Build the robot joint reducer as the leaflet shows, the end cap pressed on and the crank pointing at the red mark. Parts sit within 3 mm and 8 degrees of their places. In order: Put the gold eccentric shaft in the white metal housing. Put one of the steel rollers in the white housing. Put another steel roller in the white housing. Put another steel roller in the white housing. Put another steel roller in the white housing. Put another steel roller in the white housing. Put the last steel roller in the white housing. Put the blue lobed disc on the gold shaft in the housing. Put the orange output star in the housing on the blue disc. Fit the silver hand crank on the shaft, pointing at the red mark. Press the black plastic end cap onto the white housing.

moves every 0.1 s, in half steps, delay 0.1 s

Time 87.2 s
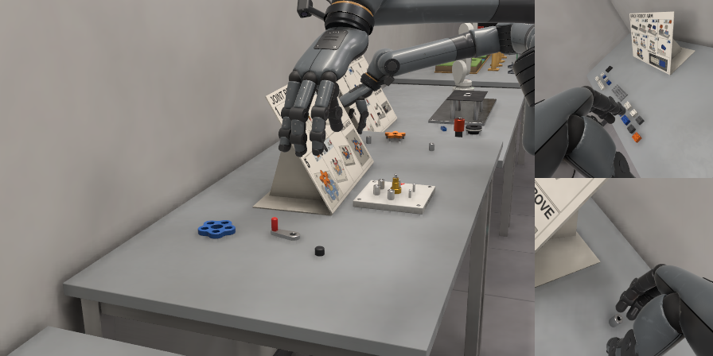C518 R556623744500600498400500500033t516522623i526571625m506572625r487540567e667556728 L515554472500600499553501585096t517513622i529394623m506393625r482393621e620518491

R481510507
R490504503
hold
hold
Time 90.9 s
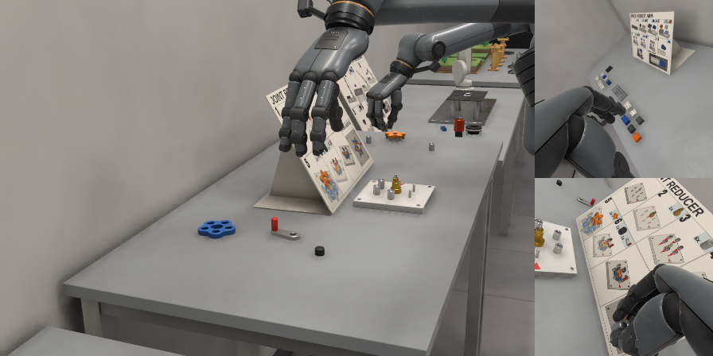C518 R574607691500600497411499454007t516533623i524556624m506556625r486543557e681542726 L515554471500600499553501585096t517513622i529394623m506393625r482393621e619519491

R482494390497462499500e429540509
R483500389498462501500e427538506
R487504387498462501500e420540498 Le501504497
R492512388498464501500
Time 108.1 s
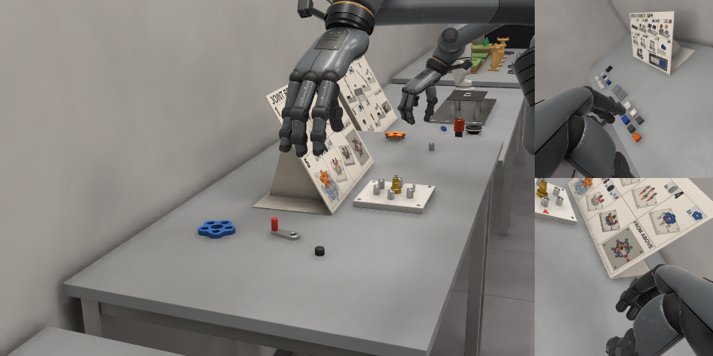C518 R606612728500600500405500469033t517522624i526572625m506572625r487540567e699519711 L515554471500600500553500585096t517513622i529394623m506393625r482393621e619519491

R562538547501492497500
R543542533501494497500
R525542518
R510534508
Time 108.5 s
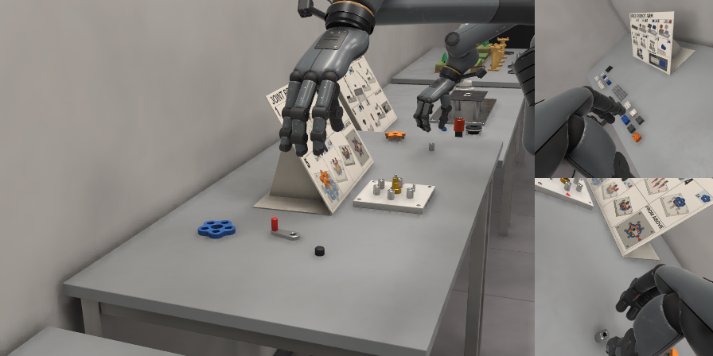C518 R617621737500600500407500464033t517522624i526572625m506572625r487540567e700521711 L515554471500600500553500585096t517513622i529394623m506393625r482393621e619519491

R502524503
R500512500
hold
hold
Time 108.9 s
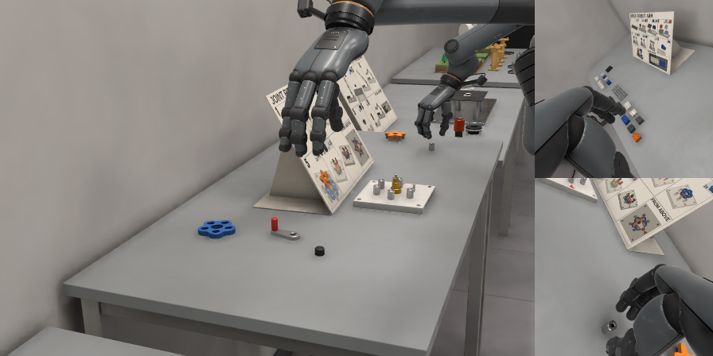C518 R618625737501600500407501464033t517522624i526572625m506572625r487540567e699523713 L515554472500600500553501585096t517513622i529394623m506393625r482393621e619519491

hold
R496510498
R492522495t500505500i500497500m500496500
R491530496499498503500t500507500i500495500m500494500
R494530497m500494500
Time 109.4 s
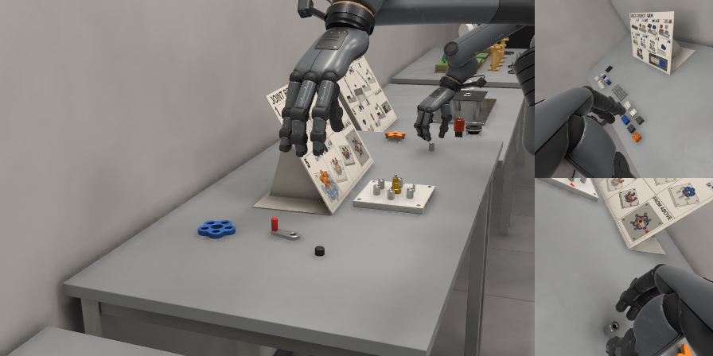C518 R617627737501600500407501464032t517523624i526571625m506571625r487540567e698524714 L515554471500600500553501585096t517513622i529394623m506393625r482393621e619519491

R497526499t500505500i500495500m500494500
R500520500t500505500i500495500m500494500
R500510500t500505500i500495500m500494500
Rt500505500i500495500m500494500
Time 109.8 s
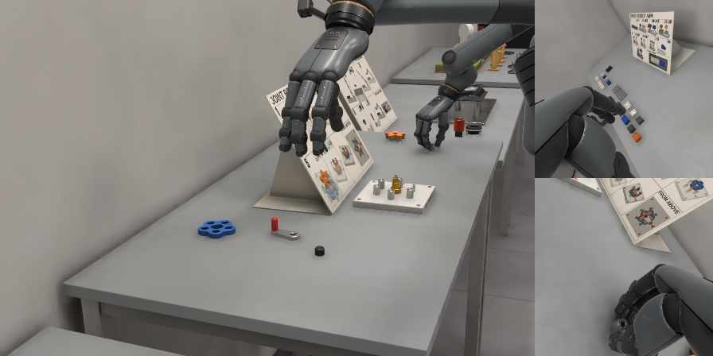C518 R616633736500600499407500463017t517530624i525565625m506563625r487540567e697527717 L515554472500600500553501585096t517513622i529394623m506393625r482393621e619519491

Rt500505500i500495500m500494500
Rt500501500i499495500m500498499
Rt500503499i500499500m500497499
Rt501508498i500497499m500496498r500500499
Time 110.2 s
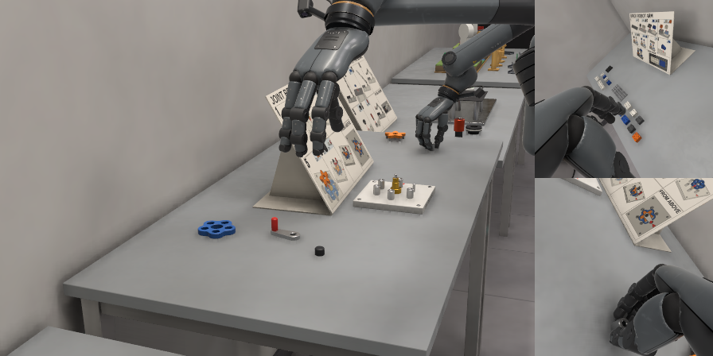C518 R616633736500600499407500463010t517533624i525560625m506558626r487540567e696528717 L515554471500600500553501585096t517513622i529394623m506393625r482393621e619519491

Rt501513496i500496498m500494497r500500497
Rt501511496
Rt501510497r500500497
R498490497500498500500m500495498r500500497
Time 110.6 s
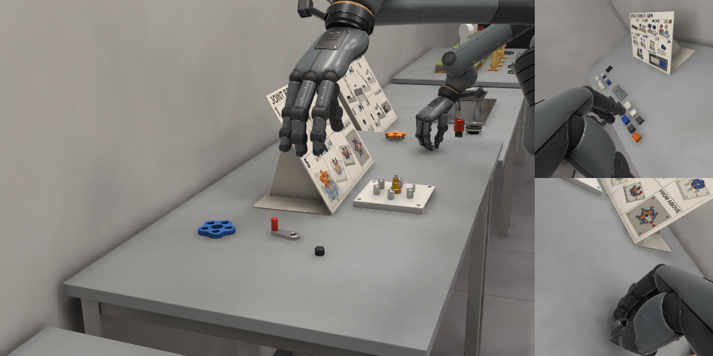C518 R616633736500600499407500463007t517535624i525560625m506557625r487540564e697528717 L515554472500600500553501585096t517513622i529394623m506393625r482393621e619519491

R496480489500494500500r500500497
R490478471500488500500
R484480454497480499500r500500497
R479482436497474499500
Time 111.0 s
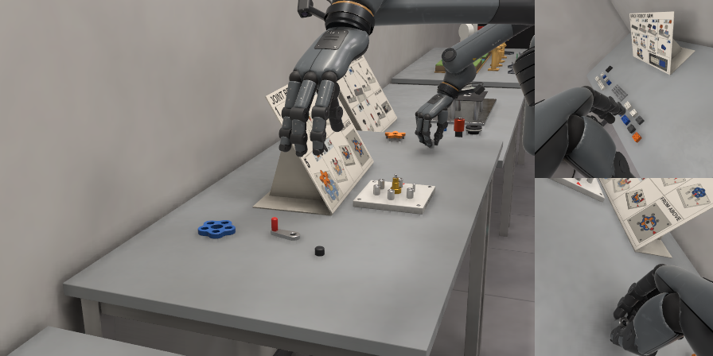C518 R615630733500600499409499459007t517535624i525560625m506557625r487540561e697526716 L515554472500600499553501585096t517513622i529394623m506393625r482393621e619519491

R475482422500468500500
R473484414500466500500i500495498r500501498
R470484409497464499500
R468486407497462499500
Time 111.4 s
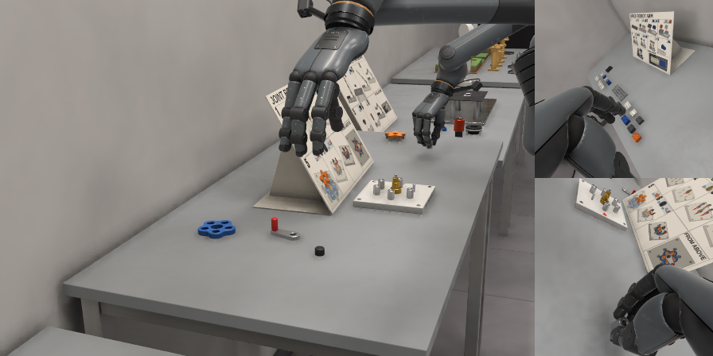C518 R610626717500600499421499439007t517535624i525560625m506557625r487541559e696527716 L515554472500600499553501585096t517513622i529394623m506393625r482393621e619519491

R469488407497462499500r500501499
R468490410497464499500
R468490410498464501500
R469490407498464501500
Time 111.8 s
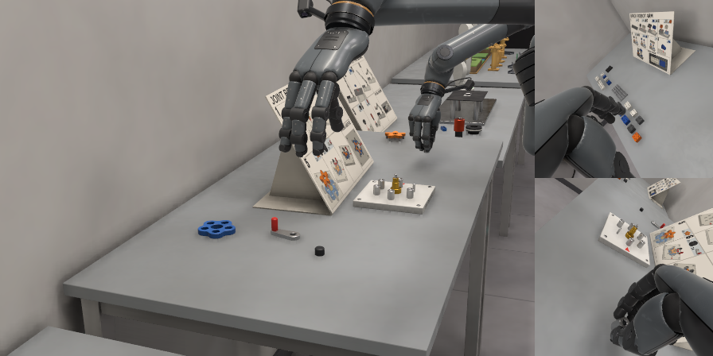C518 R603624697501600497441499419007t517535624i525560624m506557625r487542557e692533721 L515554471500600499553501585096t517513622i529394623m506393625r482393621e619519491

R470492406497464499500
R467492405498462501500e435556524
R467492405498462501500e423556520
R467492408498464501500t500511497i500494499r500501500e418558514
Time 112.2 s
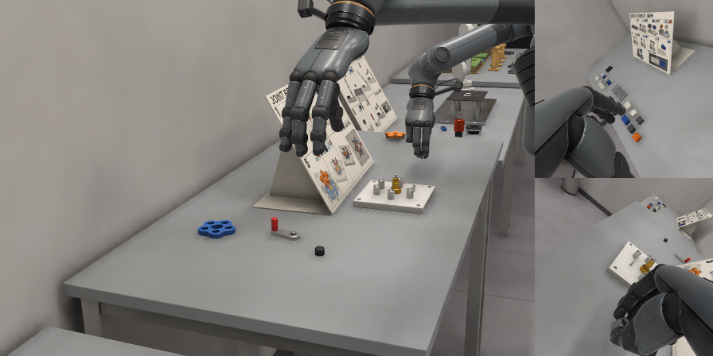C518 R597622676502600497466497406007t517535624i525560624m506557625r487542557e680544726 L515554471500600499553501585096t517513622i529394623m506393625r482393621e619519491

R467494405497464499500t501512496m500494497e409558507
R470496406497464499500t501513496i499493498
R471498411500464500500m500493497
R473500418500468500500
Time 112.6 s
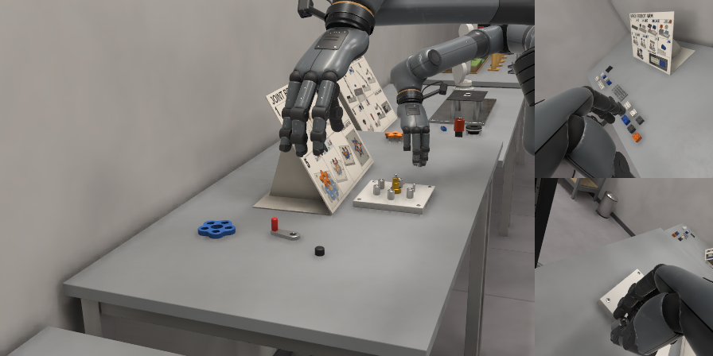C518 R590620656503600496494496400007t517535623i525560625m506557625r486543557e661557728 L515554472500600499553501585096t517513622i529394623m506393625r482393621e620519491

R476500428498472501500
R480502442498478501500
R485504455498484501500
R492508470498488501500
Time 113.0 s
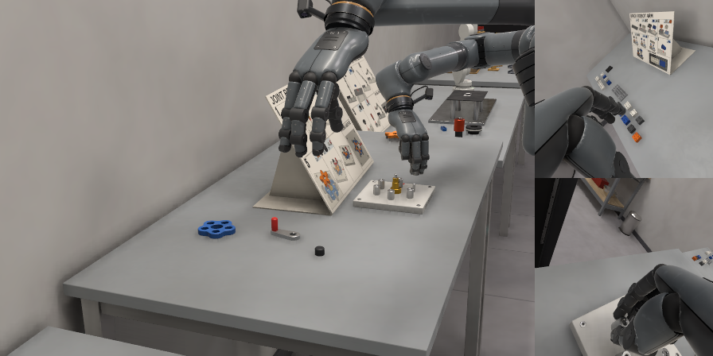C518 R585621640504600497515496401007t517535624i525560625m506557625r486543557e642565723 L515554471500600499553501585096t517513622i529394623m506393625r482393621e619519491

R494508482498492501500t501511497i500494498m500495498
R498506492t500509497i500495498m500496498
hold
R501500502500500500500
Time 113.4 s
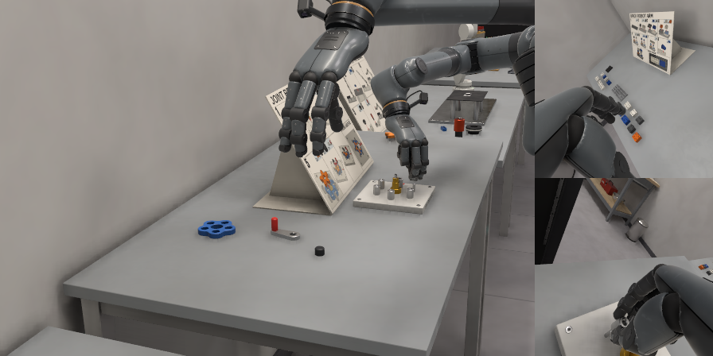C518 R583622636504600497522496402007t517535624i525560625m506557625r486543557e637568720 L515554471500600500553501585096t517513622i529394623m506393625r482393621e619519491

hold
hold
R498506501
R499514503
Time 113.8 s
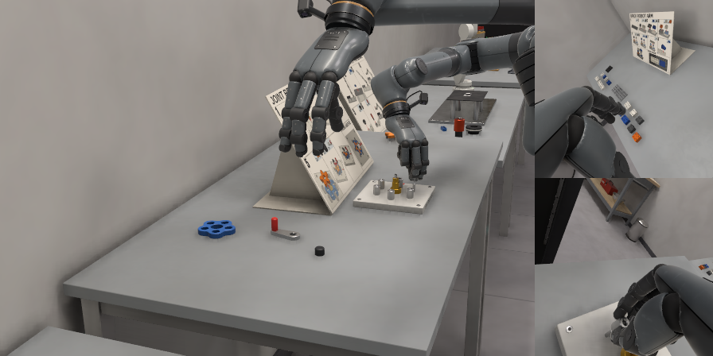C518 R583622636504600497522496402007t516535623i525560624m506557625r486543557e637568720 L515554471500600500553501585096t517513622i529394623m506393625r482393621e619519491

R501516502
R500512500
R500506500
hold
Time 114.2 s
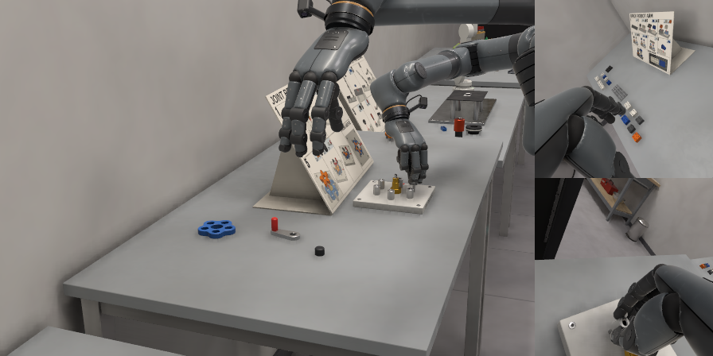C518 R583625636504600496522496402007t516535623i525560624m506558625r486543557e637569720 L515554471500600500553501585096t517513622i529394623m506393625r482393621e619519491

hold
R500508500e497496499
R500516500
R500516500
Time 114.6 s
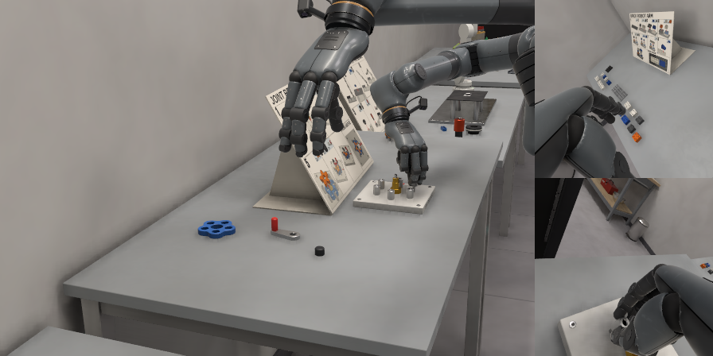C518 R583626636504600496522496402007t516535623i525560624m506558625r486543557e637569720 L515554471500600500553501585096t517513622i529394623m506393625r482393621e619519491

R500514500t501507498i500496499m500496499
R500508500t500502500i500499500m500499500
R500504500t500499500i500501500m500501500
Rt500499500i500501500
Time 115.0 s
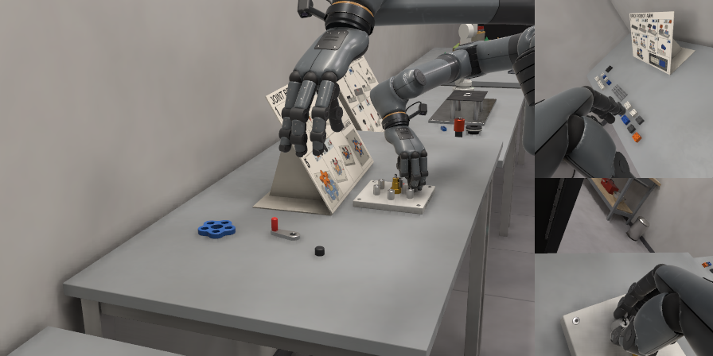C518 R583629636504600496522496402008t516534624i525560625m506558625r486543557e637570720 L515554471500600500553501585096t517513622i529394623m506393625r482393621e619519491

Rt500498500i500502500m500502500
Rt500498500i500502500m500503500
Rt500495500i501505500m500508500r500499501
Rt500494500i501506500m500508500r500499505
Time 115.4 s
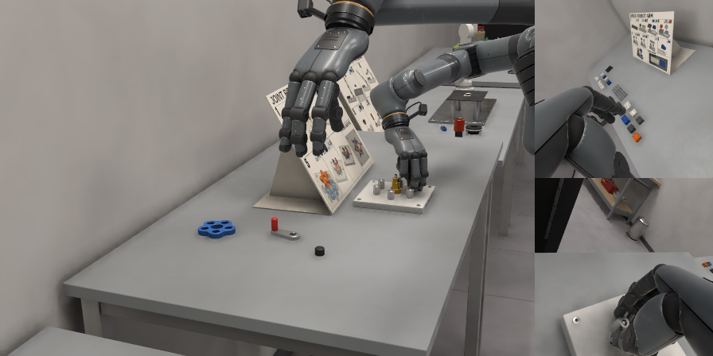C518 R583629636504600496522496402013t516532624i525562625m506560625r486543557e637570720 L515554471500600500553501585096t517513622i529394623m506393625r482393621e619519491

Rt501495500i500504500r500497507
Rm500503500r500498507
Rr500499505
R500500500m500501499
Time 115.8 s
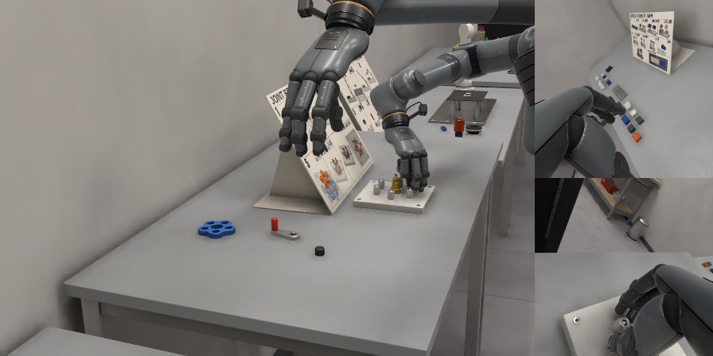C518 R583629636504600496522496402025t517526624i525568625m506567625r487540563e637570720 L515554471500600500553501585096t517513622i529394623m506393625r482393621e619519491

Lm500507500r500502500
Rr500500501 Lm500533495r502520501
Li500501500m500555474r504551488
Lm500551458r505562459
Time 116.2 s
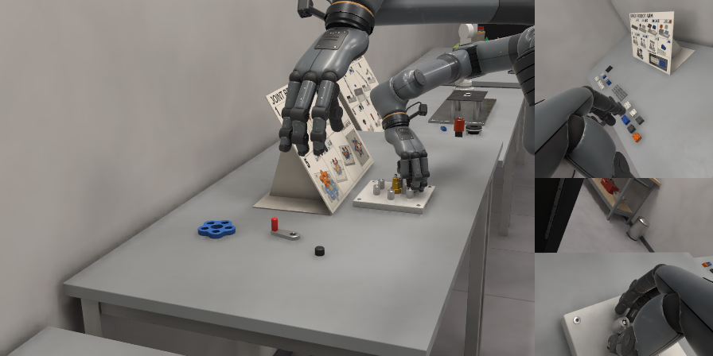C518 R583629636504600496522496402025t517526624i525568625m506567624r487540566e637570720 L515554471500600500553501585096t517513622i529394623m506405624r483399622e619519491

Rm500501501 Lm500529461r503543448
Lr501515460
Lm500503492r500500485
Lm500500495r500500495
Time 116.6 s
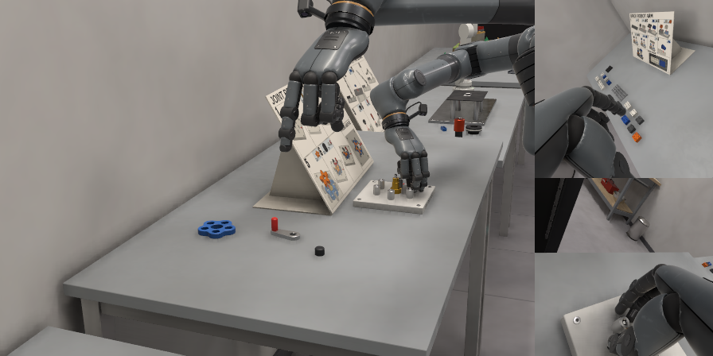C518 R583629636504600496522496402025t517526624i525568625m506568624r487540567e637570720 L515554472500600500553501585071t517513622i529395624m506456580r487460572e619519491

R500498500 L498502501t500497501i500504502m500500496
R500488500 L496504509500504500500t500498501i499507502
R500476500 L493510520500510500500t500491502i499513503m500500497r500500497
R498464508500506500500 L489516532500516500500t500497501i500501500m500500499r500500499
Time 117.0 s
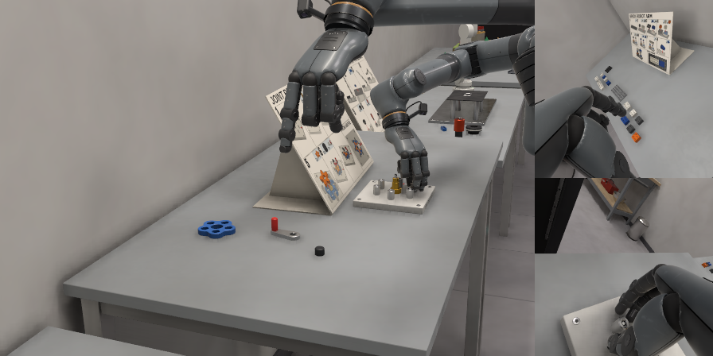C518 R583628636504600496522496402025t517526624i525568625m506568625r487540567e637570720 L514555472500600500554501584067t517511622i529398625m506456575r487460567e619519491

R497456518502514499500 L483520542500522500500
R493452535502522499500m500499500 L479526554500526500500m500500501r500500501
R489452548500528500500 L476532565501532502500
R486452559500532500500 L473536572501536502500
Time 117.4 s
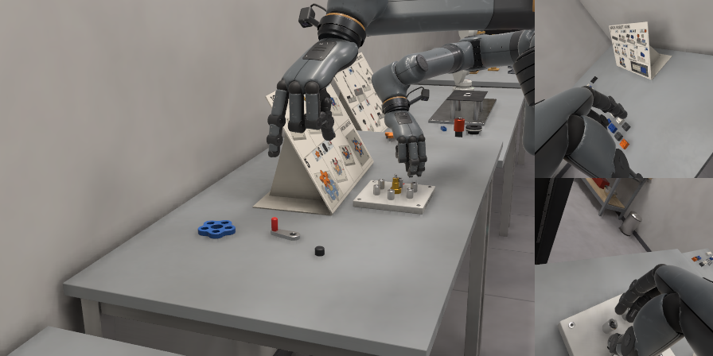C518 R582619640504600497512497401025t517526624i525568625m506568625r487540567e641565722 L511559481500600499567500575063t517508624i528400625m506456574r487460566e619520491

R485450565501534502500 L469536574500536500500
R484450567503534501500e551456516 L469538577500536500500
R484450567502536499500e549454513 L470540576500538500500
R482450568502536499500e549458508 L470540576501538502500
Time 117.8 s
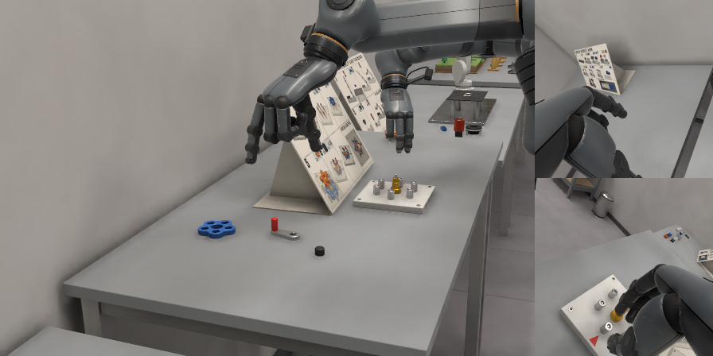C518 R579608654502600497487497401025t517526624i525568625m506567625r487540567e652556727 L504567497500600499584501554064t517508623i528400625m506456575r487460567e615521490

R485454569503534501500e547462505 L470540576503538501500
R483454570501536502500 L469540574502538499500
R482454571501536502500 L469540574500538500500
R482454571502534499500 L471538573501536502500
